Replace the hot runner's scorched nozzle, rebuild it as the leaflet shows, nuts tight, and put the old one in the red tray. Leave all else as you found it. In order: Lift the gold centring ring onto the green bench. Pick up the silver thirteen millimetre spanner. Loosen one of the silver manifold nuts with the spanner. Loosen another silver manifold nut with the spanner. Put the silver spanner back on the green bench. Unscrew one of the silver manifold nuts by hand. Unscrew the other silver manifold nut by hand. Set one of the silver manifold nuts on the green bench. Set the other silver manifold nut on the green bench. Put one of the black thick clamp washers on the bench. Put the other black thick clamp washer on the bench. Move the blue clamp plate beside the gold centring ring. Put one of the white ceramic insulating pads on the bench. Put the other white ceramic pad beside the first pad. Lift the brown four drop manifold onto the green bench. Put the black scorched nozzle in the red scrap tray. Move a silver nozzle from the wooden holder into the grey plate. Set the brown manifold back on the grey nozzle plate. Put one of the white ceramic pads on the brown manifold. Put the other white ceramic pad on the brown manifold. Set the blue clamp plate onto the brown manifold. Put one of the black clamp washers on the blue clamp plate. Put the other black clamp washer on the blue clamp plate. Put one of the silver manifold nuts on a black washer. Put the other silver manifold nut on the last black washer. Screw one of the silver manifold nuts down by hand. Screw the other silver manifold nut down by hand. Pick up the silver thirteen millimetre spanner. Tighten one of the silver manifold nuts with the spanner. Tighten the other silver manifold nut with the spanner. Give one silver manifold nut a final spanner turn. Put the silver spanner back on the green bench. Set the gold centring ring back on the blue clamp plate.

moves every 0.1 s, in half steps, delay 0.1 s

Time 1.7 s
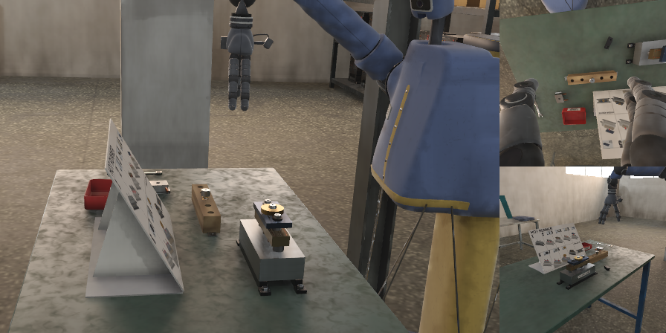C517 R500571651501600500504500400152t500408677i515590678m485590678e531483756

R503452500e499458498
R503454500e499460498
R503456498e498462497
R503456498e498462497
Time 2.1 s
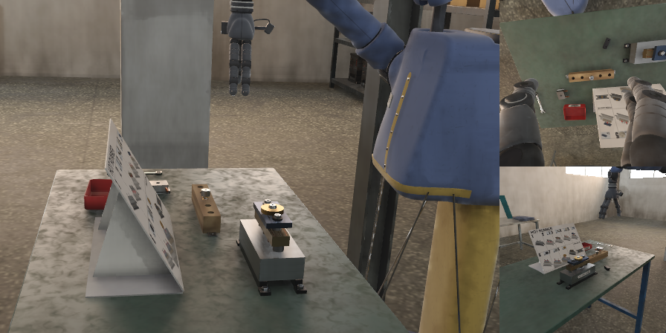C517 R500561652501600500504500400152t500408677i515590678m485590678e531474756

R503458498e498462497
R503456498e498462497
R503458498e498462497
R502456499e498462497
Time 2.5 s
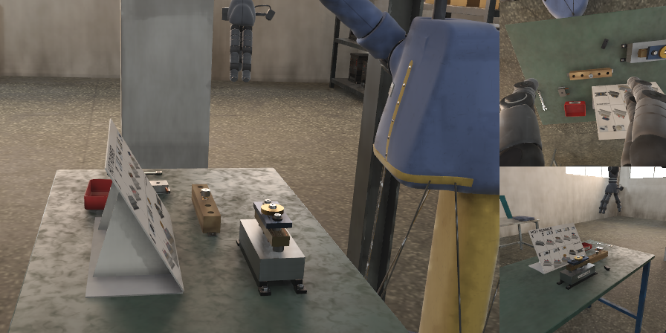C517 R500553651501600500504500400152t500408677i515590678m485590678e531465756

R502460499e496464498
R503456498e498462497
R503456498e498462497
R504456499e498462497
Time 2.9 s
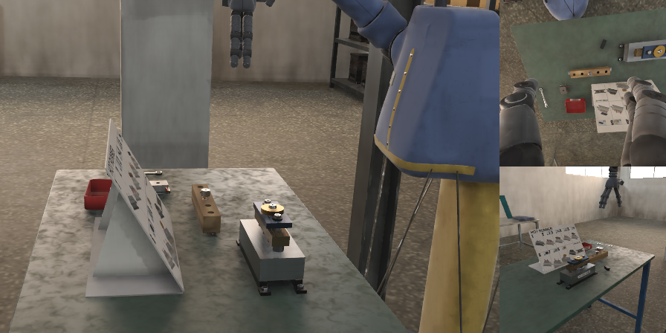C517 R500544651501600500504500400152t500408677i515590678m485590678e531456756

R503458500e496462498
R502460499e496462498
R503468498e493468498
R503480498e493480498
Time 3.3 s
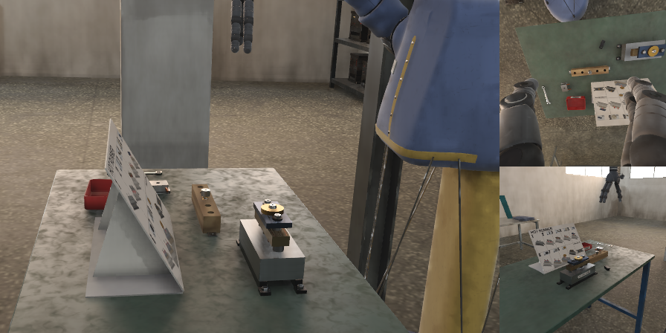C517 R500535652501600500504500400152t500408677i515590678m485590678e531447756

R503488498
hold
hold
hold
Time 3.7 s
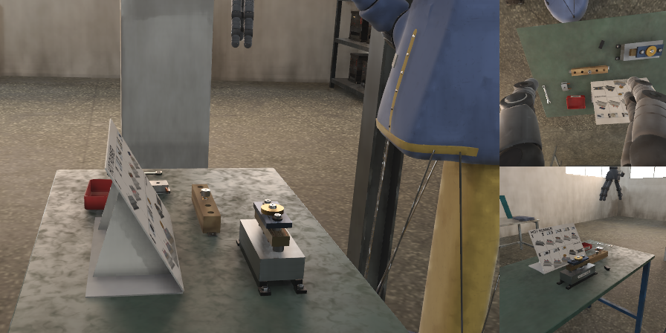C517 R500533651501600500504500400152t500408677i515590678m485590678e530444756

hold
B501501502
B505508511
B512519526
